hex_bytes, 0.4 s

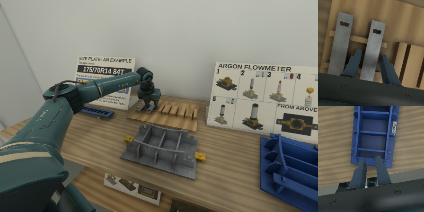R 378 191 166, 11 93 35, 95 0 -31, 20. L -38 338 621, 13 93 36, 95 -1 -31, 38. Base. Head 34 28. Camera 366, 0 48 88, 100 0 0

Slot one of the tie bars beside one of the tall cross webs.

800800800800800800D197FF800809800800800FFF800800800800800
